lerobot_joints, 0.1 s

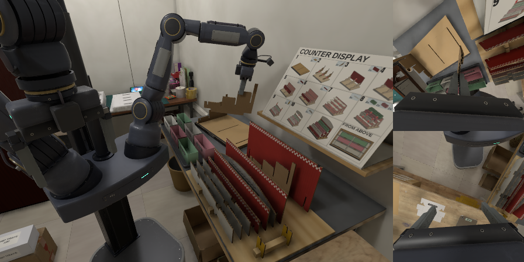R joints -9 11 15 84 -21 94 24, 407 -180 378, 0 0 -100, 0 100 0, 110. L joints 18 10 -23 75 -19 90 -7, 315 536 307, -19 2 -98, 52 -85 -12, 3. Torso joints 592. Base. Camera 759 -250 585, -60 64 -47, 75 67 -4
{"right_j1.pos": -8.9, "right_j2.pos": 10.5, "right_j3.pos": 15.0, "right_j4.pos": 83.8, "right_j5.pos": -21.0, "right_j6.pos": 94.2, "right_j7.pos": 23.9, "right_grip.pos": 100, "left_j1.pos": 18.1, "left_j2.pos": 10.4, "left_j3.pos": -22.6, "left_j4.pos": 75.4, "left_j5.pos": -19.4, "left_j6.pos": 89.9, "left_j7.pos": -6.9, "left_grip.pos": 3, "t1.pos": 592.3, "forward.pos": 0.0, "left.pos": 0.0, "turn_left.pos": 0.0}

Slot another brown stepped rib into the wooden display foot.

{"right_j1.pos": -8.9, "right_j2.pos": 10.6, "right_j3.pos": 15.0, "right_j4.pos": 83.8, "right_j5.pos": -21.0, "right_j6.pos": 94.2, "right_j7.pos": 23.9, "right_grip.pos": 100, "left_j1.pos": 24.5, "left_j2.pos": 13.0, "left_j3.pos": -26.6, "left_j4.pos": 72.8, "left_j5.pos": -16.2, "left_j6.pos": 87.8, "left_j7.pos": -6.3, "left_grip.pos": 0, "t1.pos": 592.3, "forward.pos": 0.0, "left.pos": 0.1, "turn_left.pos": 0.0}
